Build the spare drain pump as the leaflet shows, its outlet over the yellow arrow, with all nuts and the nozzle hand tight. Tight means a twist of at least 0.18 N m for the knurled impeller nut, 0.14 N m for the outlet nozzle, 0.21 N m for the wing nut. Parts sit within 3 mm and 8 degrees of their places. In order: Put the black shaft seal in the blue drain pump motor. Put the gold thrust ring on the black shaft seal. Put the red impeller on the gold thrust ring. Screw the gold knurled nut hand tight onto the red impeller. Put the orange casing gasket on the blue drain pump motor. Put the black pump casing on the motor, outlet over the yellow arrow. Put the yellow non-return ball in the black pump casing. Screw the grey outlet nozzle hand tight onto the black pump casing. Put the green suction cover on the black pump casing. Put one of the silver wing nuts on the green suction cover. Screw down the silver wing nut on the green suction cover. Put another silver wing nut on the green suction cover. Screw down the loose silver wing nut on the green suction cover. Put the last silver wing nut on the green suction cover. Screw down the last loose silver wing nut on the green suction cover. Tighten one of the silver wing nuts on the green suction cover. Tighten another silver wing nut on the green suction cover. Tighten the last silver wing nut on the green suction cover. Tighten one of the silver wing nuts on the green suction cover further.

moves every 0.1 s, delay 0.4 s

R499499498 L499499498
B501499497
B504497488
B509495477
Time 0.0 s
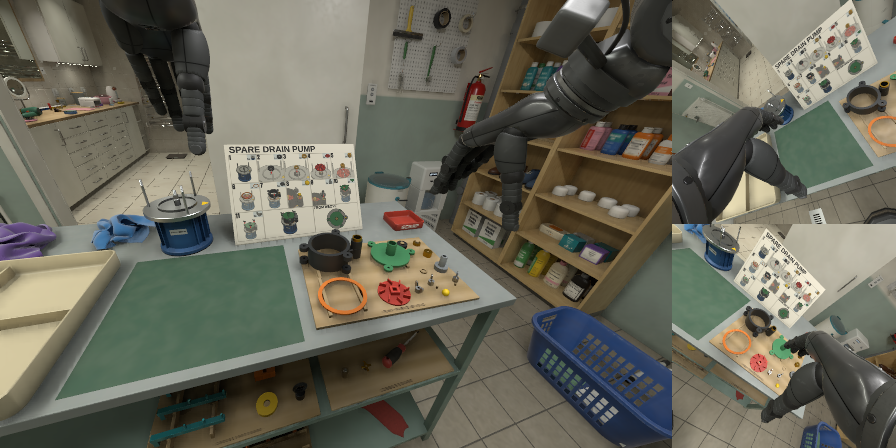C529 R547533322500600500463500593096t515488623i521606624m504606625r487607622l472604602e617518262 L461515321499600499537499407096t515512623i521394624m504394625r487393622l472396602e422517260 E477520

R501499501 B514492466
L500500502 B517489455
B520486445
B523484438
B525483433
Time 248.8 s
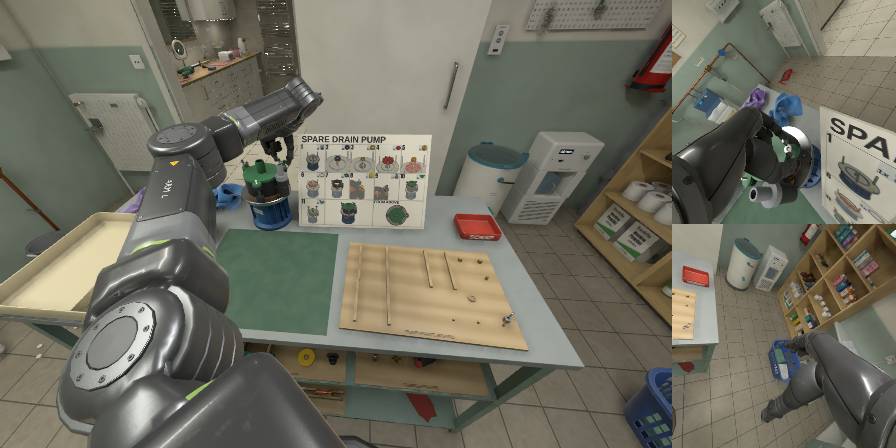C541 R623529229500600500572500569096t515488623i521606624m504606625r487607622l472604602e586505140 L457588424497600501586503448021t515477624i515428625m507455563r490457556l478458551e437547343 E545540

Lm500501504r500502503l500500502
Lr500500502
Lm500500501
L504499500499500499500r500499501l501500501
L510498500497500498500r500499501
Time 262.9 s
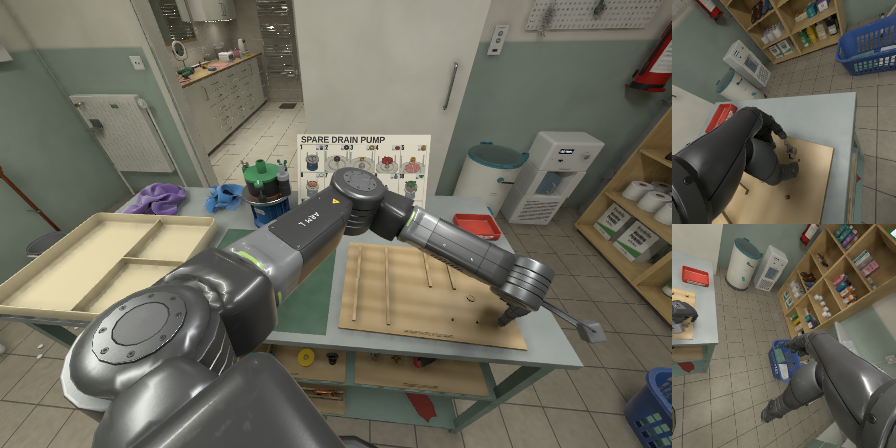C541 R623529229500600500572500569096t515488623i521606624m504606625r487607622l472604602e586505140 L596633315499600501418500443026t515482624i515425625m507457574r490460566l479460559e505565335 E545540

Lt500494500i500510500
Lt500495500i500504500
Lt500498500
Lt500494499i500504499m500500499r500500499l500500499
Lt501490498i501510498m500500497r500500497l500500497
Lt501489497i502511497
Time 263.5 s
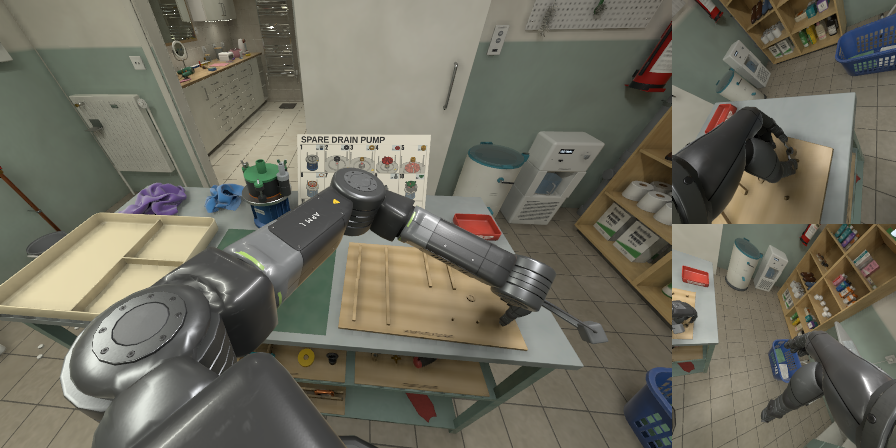C541 R623529229500600500572500569096t515488623i521606624m504606625r487607622l472604602e586505140 L596633315499600501418499443017t515477625i515432626m507457574r490460566l479460559e505565335 E545540

Lt501488497i502513497m500500497r500500497
Lm500500497r500500497l501499498
Li501512497m500500497l501499498
Lm500500497r500500497l501499498
Lm500500497r500500497l500500498
hold
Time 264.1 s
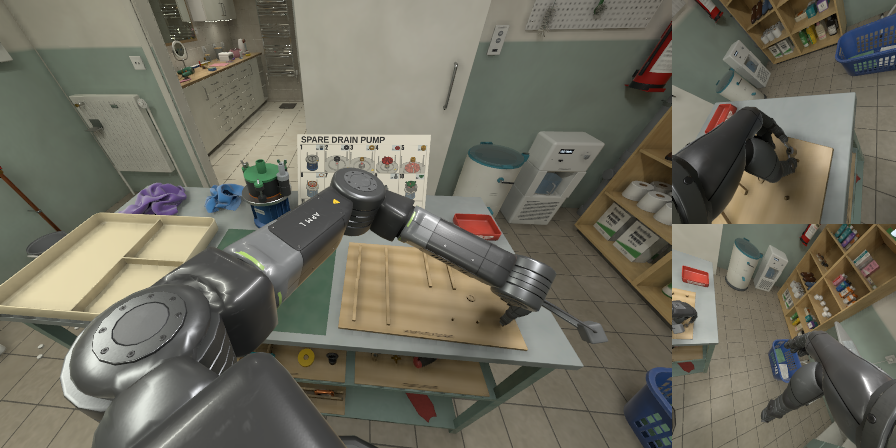C541 R623529229500600500572500569096t515488623i521606624m504606625r487607622l472604602e586505140 L596633315499600501418499443015t515475624i516433625m507456571r490460563l479460557e505565335 E545540

Lm500500497r500499497l500500498
hold
hold
Lm500499498r499499499l500499499
hold
hold
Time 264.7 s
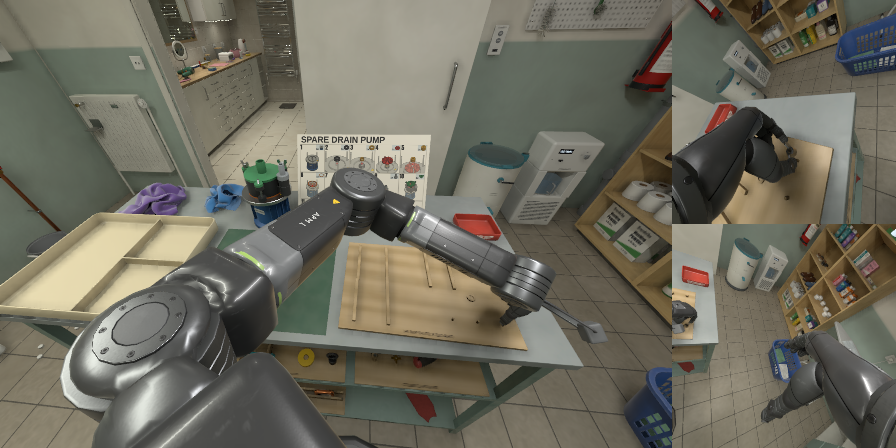C541 R623529229500600500572500569096t515488623i521606624m504606625r487607622l472604602e586505140 L596633315499600501418499443015t515475624i515433625m507456566r491460558l479460553e505565335 E545540

L496483501r500499499
L490468504500499500500
L476466512500495500500e480479513
L462475520500490500500e469482517
L453480525500488500500e462486518
L451484526500488500500e459490516
L451485526500488501500e459491513
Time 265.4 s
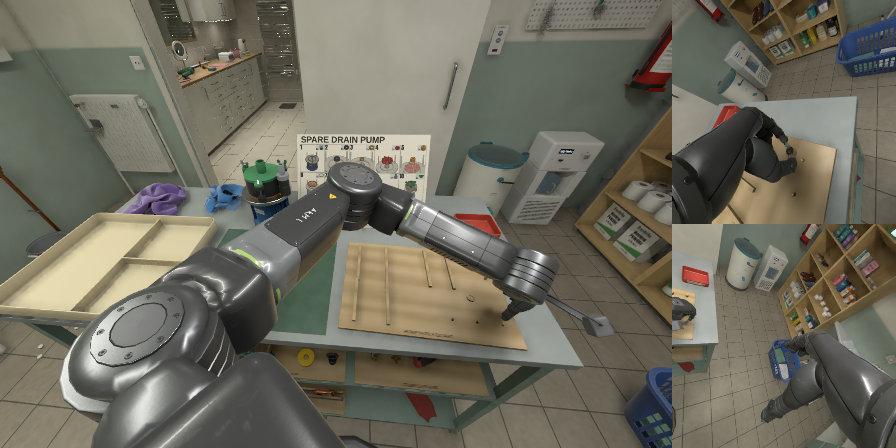C541 R623529229500600500572500569096t515488623i521606624m504606625r487607622l472604602e586505140 L594626316499600501418500442016t515475624i515433625m507455563r490458556l478458551e503562336 E545540

L453485525500488501500e458491511
L453486525500488500500e457492508
L453485526500488500500e454492506
L452485526499488501500e455493503
L450487527499488501500e453495500
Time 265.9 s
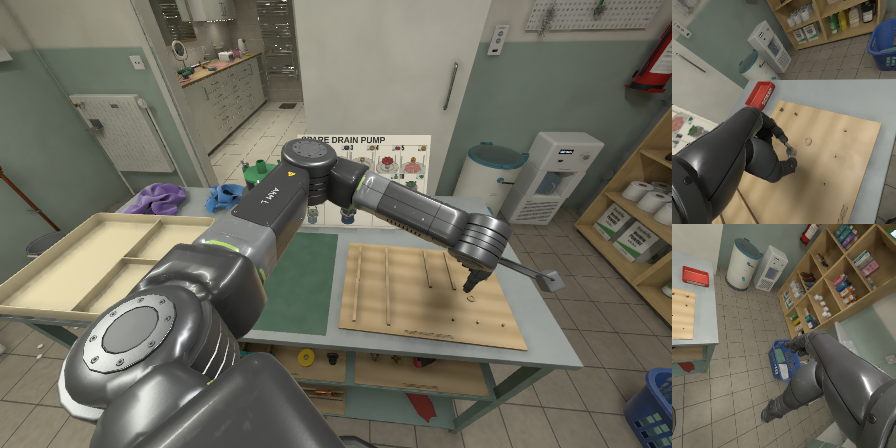C541 R623529229500600500572500569096t515488623i521606624m504606625r487607622l472604602e586505140 L572616328499600501432500427016t515475624i515433625m507455563r490458556l478458551e484554345 E545540

L451486527500488501500e453496497
L452485527500488500500e453496494
L452486526500488501500e454496492
L452486526500488501500
L454486524500489500500
